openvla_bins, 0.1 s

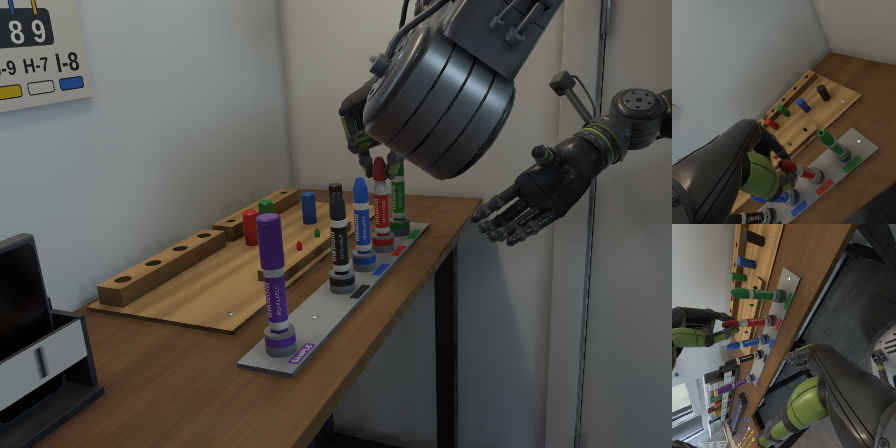R 212 -44 766, -68 19 -71, -44 67 60, 96, tips 15 -12 123, 21 106 124, 4 106 125, -13 107 122, -28 104 102. L 56 -74 825, 4 96 28, 84 12 -52, 6, tips 16 -31 124, 16 -59 126, 7 -45 63, -10 -43 56, -22 -42 51. Camera 1045, -6 -95 -30

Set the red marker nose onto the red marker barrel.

128 128 128 128 128 128 255 128 128 128 128 128 128 128 128 128 128 128 128 128 128 128 128 129 129 128 128 128 0 128 128 128 128 128 128 128 128 128 128 128 128 128 128 128
